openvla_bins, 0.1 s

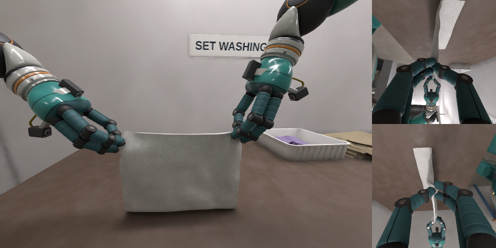R 112 19 260, -38 90 20, 6 24 -97, 0, tips 0 -6 143, 12 7 146, -12 7 145. L -141 37 250, 74 64 20, -6 -23 97, 0, tips 0 6 144, 12 -4 145, -12 -7 146. Base. Head -4 14. Camera 292, 0 -97 -24

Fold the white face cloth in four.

128 135 124 128 128 128 0 128 128 128 128 128 128 128 128 128 129 135 123 128 128 128 0 128 128 128 128 128 128 128 128 128 128 128 128 128 128
